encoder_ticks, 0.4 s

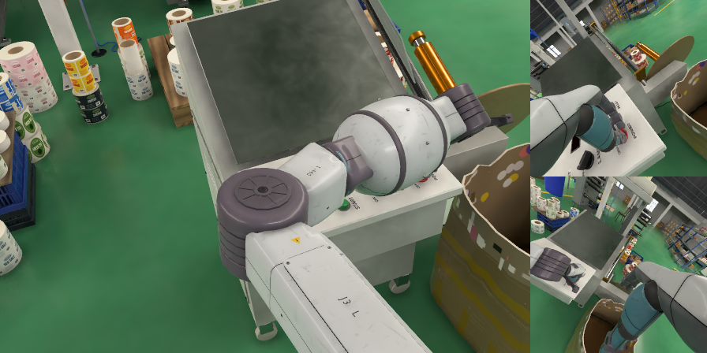R joints 109 59 -35 118 -110 105 -136, 676 -313 1107, 0 0 -100, 100 0 0, 119, tips 21 -14 152, 30 130 154, 6 130 155. L joints 125 15 -98 87 53 -71 76, 850 -126 797, 1 2 -100, -100 9 -1, 2, tips 22 -47 153, 30 -70 155, 6 -68 154. Torso joints 288. Camera 108 396 1581, 73 -16 -66, -31 -94 -11
3284,2716,1644,3395,793,3247,503,119,21,-14,152,30,130,154,6,130,155,3470,2223,930,3043,2648,1245,2912,2,22,-47,153,30,-70,155,6,-68,154,288

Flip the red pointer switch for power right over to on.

3285,2715,1643,3394,792,3248,502,119,21,-14,152,30,130,154,6,130,155,3475,2282,924,3020,2855,1501,2413,0,24,-70,144,30,-56,149,7,-60,150,288
